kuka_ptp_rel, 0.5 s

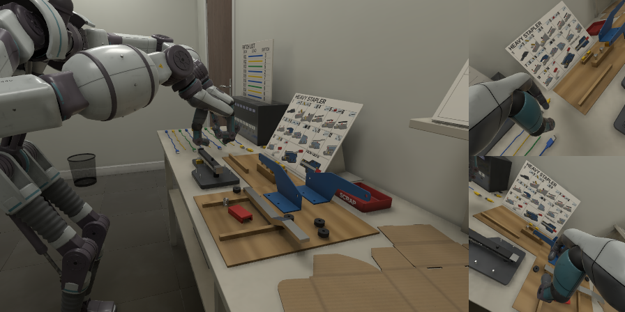R joints 45 69 -24 129 53 -69 35, 600 -321 161, 1 1 -100, 98 22 1, 22, tips 24 29 133, 25 87 135, 9 55 93. L joints 118 52 -109 122 45 -61 76, 669 134 135, 0 0 -100, -99 17 0, 13, tips 22 -35 154, 23 -81 155, 9 -54 93. Torso joints 467. Camera 534 -1143 385, 14 95 -30, 99 -14 0

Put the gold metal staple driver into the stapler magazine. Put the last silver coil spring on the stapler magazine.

R: PTP_REL {A1 -0.38, A2 0.98, A3 0.46, A4 -0.19, A5 0.72, A6 0.48, A7 -0.57}
R: GRIP(21.9)
L: PTP_REL {A1 0.02, A2 -0.02, A3 0.01, A4 0.05, A5 -0.02, A6 -0.07, A7 0.04}
L: GRIP(13.1)
